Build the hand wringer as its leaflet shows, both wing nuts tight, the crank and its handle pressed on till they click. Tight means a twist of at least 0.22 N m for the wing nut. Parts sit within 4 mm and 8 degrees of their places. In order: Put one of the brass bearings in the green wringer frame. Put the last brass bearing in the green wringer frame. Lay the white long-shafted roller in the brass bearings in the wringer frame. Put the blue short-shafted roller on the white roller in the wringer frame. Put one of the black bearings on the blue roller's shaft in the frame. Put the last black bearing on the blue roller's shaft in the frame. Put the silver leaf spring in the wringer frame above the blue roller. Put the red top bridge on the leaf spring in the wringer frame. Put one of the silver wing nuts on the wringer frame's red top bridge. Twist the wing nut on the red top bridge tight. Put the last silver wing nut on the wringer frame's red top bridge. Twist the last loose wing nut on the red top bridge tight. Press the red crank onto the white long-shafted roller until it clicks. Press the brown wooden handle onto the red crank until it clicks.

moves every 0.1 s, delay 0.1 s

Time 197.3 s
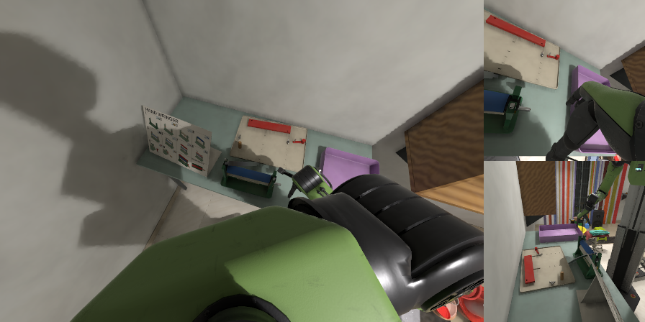C564 R560667308491597477561524576060t515496625i515597625m506543575r490540566e592612236

R459500532499475503500t500511500i500487500
R459500531500474503500t500512500i500487500
R459500531500474502500t500513500i500487500
R460500531500474501500t500511500i500495500
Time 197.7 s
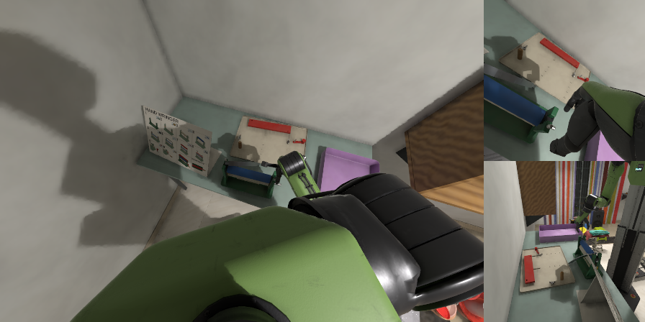C564 R542667322497596473526527593037t515510625i515581625m506543575r490540566e573625245

R460500530500473500500t500502500i500495500
R461500528501473500500t500502500
R463501527500474499500t500498500i500500501
R464503526499474498500t500506499i500495499m500500499
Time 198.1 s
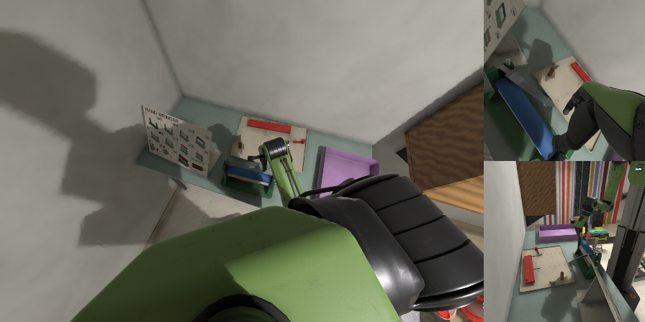C564 R526667335508596474488527596028t515516625i515575625m506543575r490540566e555630256

R465507525498474498500t500503500i500499500
R467511524497475497500t500507499i500493499
R471515521495475496500t500499500i500501500m500500501
R474518519493475496500t500499500i500502500
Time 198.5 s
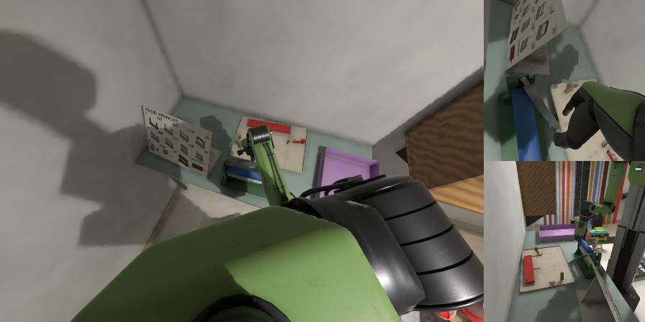C564 R512671346522594475454532582021t515522624i515571625m506543574r490540566e539630270

R477521516492476495500
R480522514490477495500
R484522511488479495500
R487519509488481496500
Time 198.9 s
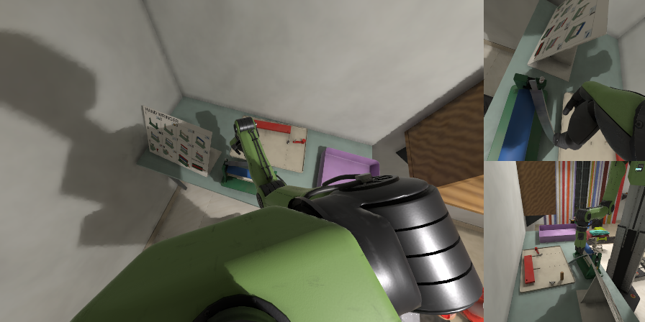C564 R503680353539588473431547555024t515520624i515574625m506543575r490540566e528625285

R492511504493489498500
hold
R500500498500500500500
R500500499
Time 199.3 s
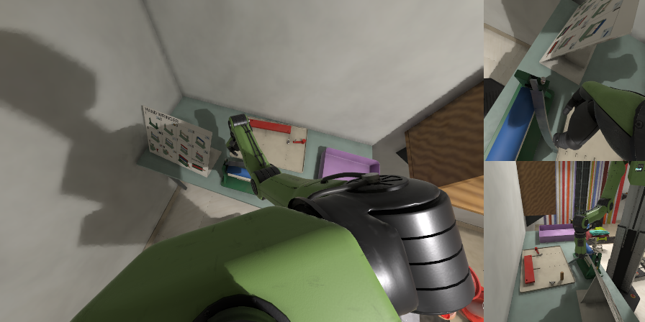C564 R501684354546584471426554541024t515520624i515574625m506543575r490540566e524619294

hold
hold
hold
hold
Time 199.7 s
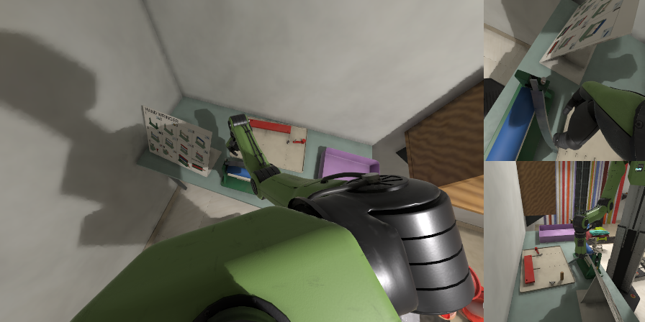C564 R501684354546584471426554541024t515520624i515574625m506543575r490540566e524619295

hold
R501500499
hold
hold
